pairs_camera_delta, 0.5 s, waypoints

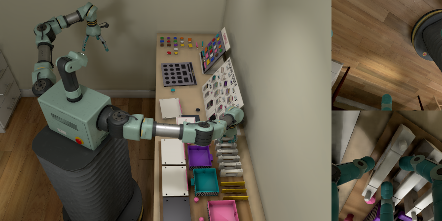R 341 165 1663, -3 61 79, 3 80 -61, 37, tips 0 -27 147, 23 14 147, -23 13 146. L -438 -409 1826, -2 68 74, 88 37 -31, 142, tips 0 82 147, 71 -41 147, -71 -41 147. Base. Camera 1391, 2 -67 -74

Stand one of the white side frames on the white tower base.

R: position x=+0 y=+0 z=+0 grip=-17 thumb thumb_x=+0 thumb_y=+9 thumb_z=+0 index index_x=-9 index_y=-5 index_z=+0 middle middle_x=+7 middle_y=-4 middle_z=+0 | L: position x=+0 y=+0 z=+0 | base forward=+0 left=+0 turn_left=+0.0
